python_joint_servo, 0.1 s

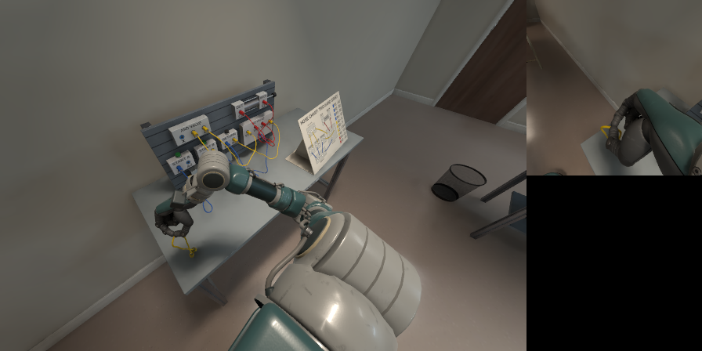R joints 17 38 -13 132 65 -85 30, 403 -65 1000, -22 42 -88, 89 45 -1, 0, tips 18 38 107, 19 51 108, 7 45 63, -10 43 57, -22 42 51. Torso joints 731. Base. Head -51 48. Camera 102 -65 1451, 42 -52 -74, -78 -63 0
arm.servo_j([0.301, 0.659, -0.230, 2.302, 1.133, -1.478, 0.523])
arm.gripper.move(0.000)
arm.move_thumb(0.018, 0.038, 0.107)
arm.move_index(0.019, 0.051, 0.108)
arm.move_middle(0.007, 0.045, 0.063)
arm.move_ring(-0.010, 0.043, 0.057)
arm.move_little(-0.022, 0.042, 0.051)
torso.move(0.731)
base.move(0.000, 0.000, 0.000)
head.move(-0.889, 0.836)

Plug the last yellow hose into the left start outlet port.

arm.servo_j([0.301, 0.658, -0.230, 2.302, 1.132, -1.478, 0.524])
arm.move_thumb(0.018, 0.043, 0.104)
arm.move_index(0.020, 0.046, 0.105)
arm.move_ring(-0.010, 0.043, 0.056)
arm.move_little(-0.021, 0.041, 0.051)
